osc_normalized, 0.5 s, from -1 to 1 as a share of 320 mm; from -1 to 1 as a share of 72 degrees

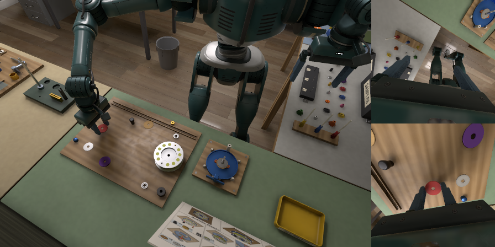R 431 -455 41, 0 0 -100, 97 -26 0, 38. L 278 221 276, 0 0 -100, 0 -100 0, 110. Base. Camera 802 -73 681, -58 -10 -81, -19 98 2

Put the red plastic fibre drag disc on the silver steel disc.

[0.047, 0.436, 0.072, 0.000, 0.000, 0.000, 0.51, 0.000, 0.000, 0.000, 0.000, 0.000, 0.000, -1.00, 0.000, 0.000, 0.000]
